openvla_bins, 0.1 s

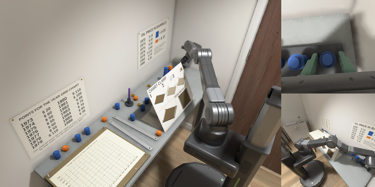R 356 -258 1881, -41 48 77, 60 -50 63, 50. Base. Camera 1011, 1 -78 -62

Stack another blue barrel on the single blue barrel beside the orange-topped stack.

126 121 121 128 128 128 115 128 128 128
